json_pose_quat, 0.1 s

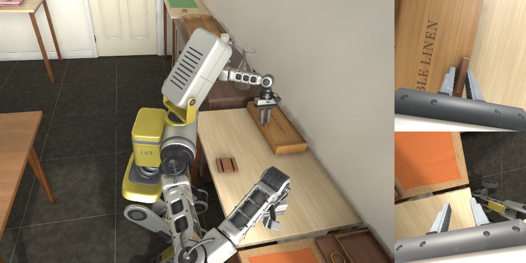R 323 -329 171, 0 0 -100, -97 -25 0, 40. L 465 347 63, 9 -33 -94, -96 -27 0, 22. Base. Camera 101 -802 936, 1 76 -65, 100 4 6
{"right": {"position": [0.323, -0.329, 0.171], "rotation": [0.002, 0.791, -0.612, 0.001], "gripper": 0.040}, "left": {"position": [0.465, 0.347, 0.063], "rotation": [0.104, 0.784, -0.596, 0.137], "gripper": 0.022}, "base": [0.000, 0.000, 0.000]}

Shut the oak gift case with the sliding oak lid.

{"right": {"position": [0.323, -0.329, 0.170]}, "left": {"position": [0.464, 0.346, 0.077], "rotation": [0.102, 0.784, -0.596, 0.139]}}
